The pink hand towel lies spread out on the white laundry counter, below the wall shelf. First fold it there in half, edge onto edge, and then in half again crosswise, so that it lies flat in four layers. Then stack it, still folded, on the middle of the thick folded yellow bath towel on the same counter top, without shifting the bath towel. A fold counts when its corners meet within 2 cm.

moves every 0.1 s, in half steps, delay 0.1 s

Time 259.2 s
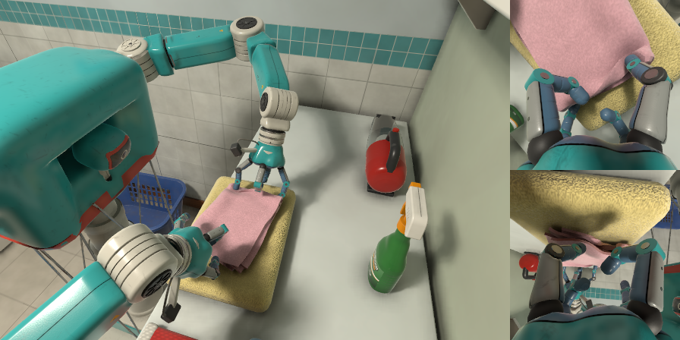C542 R477619327522578559440464571088t500474623i519500591m500575622r481500591e411594251 L504626370482591462405493529090t500559623i519500591m500455623r480500590e496563460

R508496500466488495500
R508496500467488494500
R510496498467488494500
R508496500469488495500
R508496500469488495500
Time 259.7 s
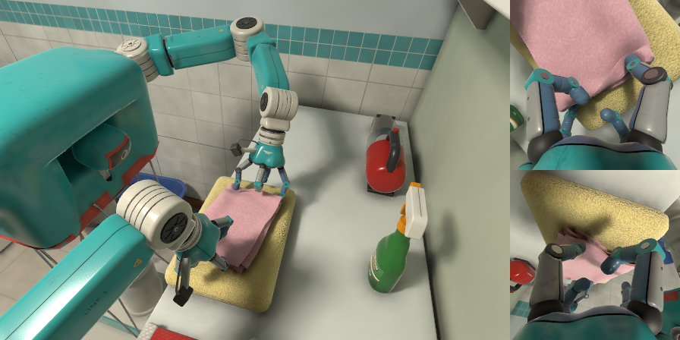C542 R480619326521592534430490571091t500473623i519500591m500578621r481500591e422586255 L504626370482591462405493529090t500559623i519500591m500455623r480500590e496563460

R508496500470488494500
R503496500481492496500
R500496500493498499500
hold
R499498501
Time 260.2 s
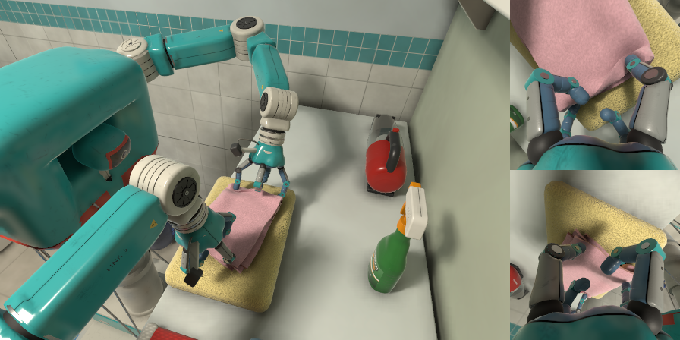C542 R482618325522596516424506565091t500473623i519500591m500578621r481500591e427581260 L504626370482590462405493529090t500559623i519500591m500455623r480500590e496563460

hold
R497504503503498503500
R497512503504496507500
R497514503504496507500
R496512504506494505500
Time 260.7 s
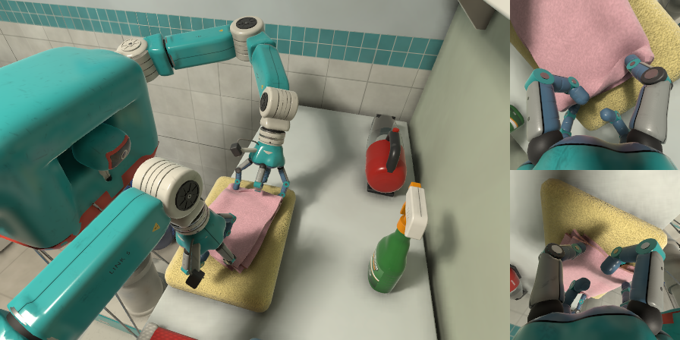C542 R482620326519597518424503564091t500473623i519500591m500578621r481500591e428582260 L504626370482590462405493529090t500559623i519500591m500455623r480500590e496563460

R497512503504496504500
R499514501502498504500
R499514501502498504500
R499512501
hold
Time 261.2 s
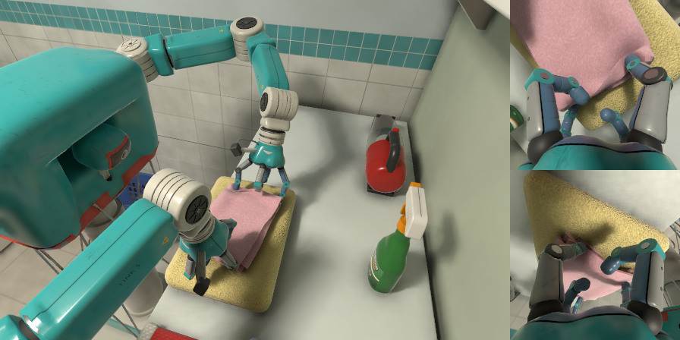C542 R481624327514597522421498562091t500473623i519500591m500578621r481500591e428585260 L504626370482590462405493529090t500559623i519500591m500455623r480500590e496563460

hold
R500498500
hold
hold
R496498499501504499500
R494498497500508497500
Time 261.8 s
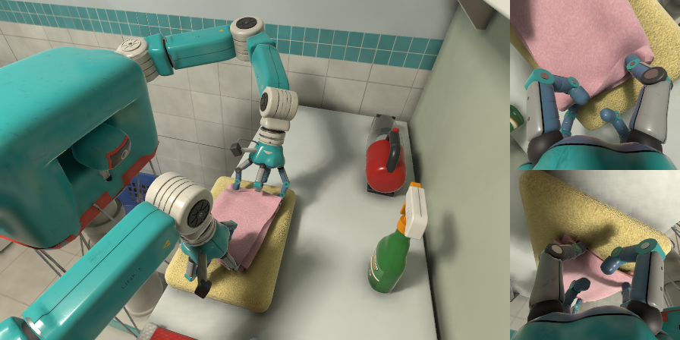C542 R481625327514597522422497562092t500474623i519500591m500579620r481500591e428585260 L504626370482590462405493529090t500559623i519500591m500455623r480500590e496563460

R494498495499510499500
R494500497500508500500
R496500499500504500500
hold
R500500500500500500500
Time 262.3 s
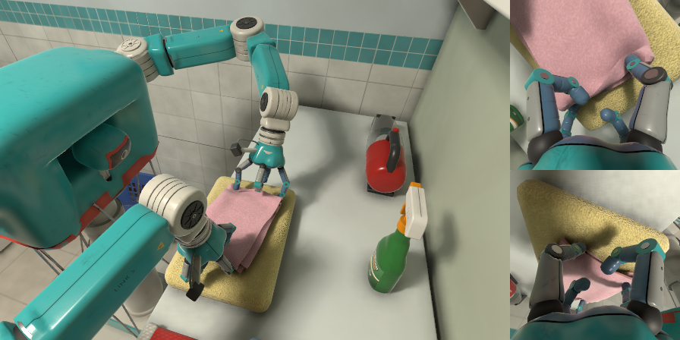C542 R481626326516596521426497567092t500473623i519500591m500579620r481500591e426586259 L504626370482590462405493529090t500559623i519500591m500455623r480500590e496563460

R500500500501500501500
R499500501501498501500
R500500503501494501500
R502500504500494500500
R502500504500494500500
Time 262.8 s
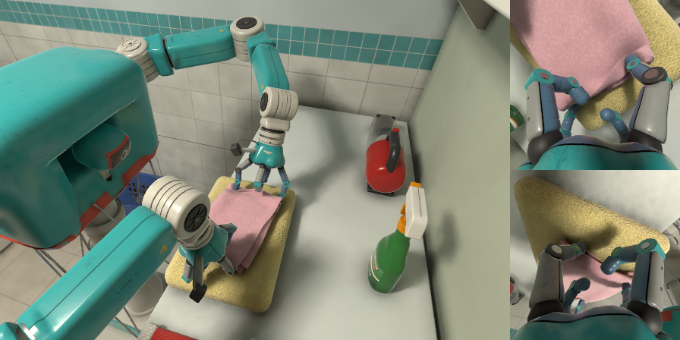C542 R481626326514596523424495565092t500473623i519500591m500579620r481500591e426586259 L504626370482590462405493529090t500559623i519500591m500455623r480500590e496563460

R500500503
R501500501500498500500
R500500500
R499500501500500500500
hold
hold
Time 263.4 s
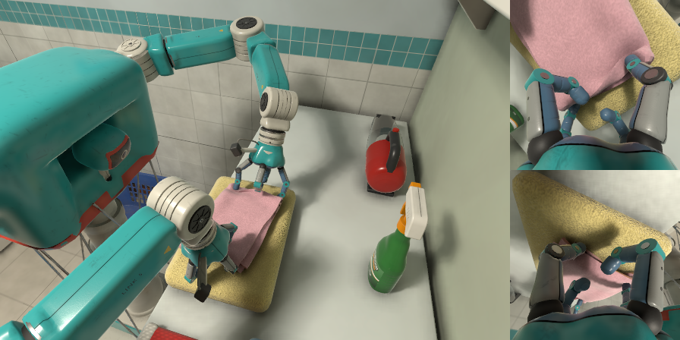C542 R481626326513596524422495563092t500473623i519500591m500579620r481500591e427587260 L504626370482590462405493529090t500559623i519500591m500455623r480500590e496563460

hold
R496496499497504497500
R493494496497510497500
R493496493497512497500
R493498493499512499500
R493500496500512500500
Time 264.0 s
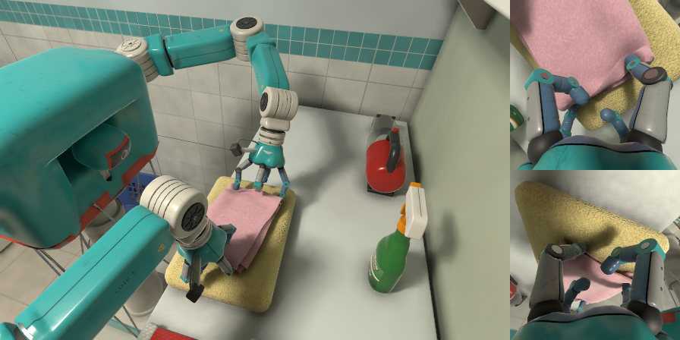C542 R480626325515597521427497568092t500473623i519500591m500579620r481500591e426586259 L504626370482590462405493529090t500559623i519500591m500455623r480500590e496563460

R494500497500508500500
R497498497500504500500
hold
hold
hold
R500500503501496501500 L499498501500500500500
